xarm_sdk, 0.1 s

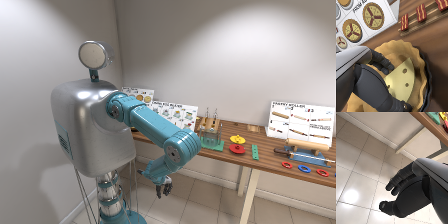R 129 -348 859, -18 0 -98, 98 0 -18, 24, tips 15 27 125, 21 67 126, 4 67 125. L 501 331 887, 0 -1 -100, -63 -78 0, 77, tips 15 -1 124, 21 -92 126, 4 -93 125. Base. Camera -312 -807 1585, 67 63 -38, 68 -73 -1
right.set_servo_cartesian([129.3, -348.3, 859.0, -169.9, 0.1, 89.9])
right.set_gripper_position(213)
right.move_thumb(15.4, 27.5, 124.5)
right.move_index(20.6, 66.7, 125.8)
right.move_middle(4.1, 66.5, 125.2)
left.set_servo_cartesian([500.7, 330.9, 887.0, 179.9, -0.4, -38.8])
left.set_gripper_position(678)
left.move_thumb(15.2, -1.1, 124.4)
left.move_index(21.4, -92.5, 125.6)
left.move_middle(3.9, -92.9, 125.4)
base.move(0.0, 0.0, 0.0)

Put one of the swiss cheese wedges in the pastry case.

right.set_gripper_position(215)
right.move_thumb(15.3, 27.6, 124.5)
right.move_middle(4.1, 66.3, 125.1)
left.set_servo_cartesian([500.2, 330.3, 889.0, 176.9, -0.4, -38.8])
left.set_gripper_position(683)
left.move_thumb(15.3, -0.7, 124.4)
left.move_index(21.3, -92.1, 125.6)
left.move_middle(4.0, -92.5, 125.4)
